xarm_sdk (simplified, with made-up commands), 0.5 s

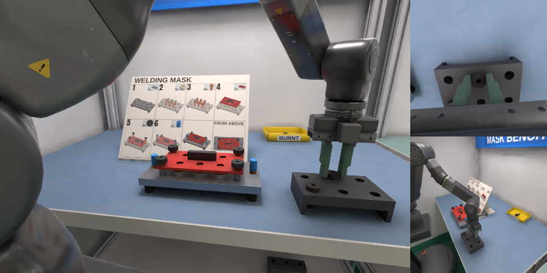R 468 -356 62, 0 0 -100, 11 -99 0, 25. Base. Camera -9 -212 265, 92 28 -28, 28 -96 -2
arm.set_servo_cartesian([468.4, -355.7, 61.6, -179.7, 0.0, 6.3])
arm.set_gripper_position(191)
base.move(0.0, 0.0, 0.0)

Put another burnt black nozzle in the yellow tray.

arm.set_servo_cartesian([501.9, -347.1, 137.8, -179.1, -3.5, 8.5])
arm.set_gripper_position(0)
base.move(-0.2, 0.2, 0.0)
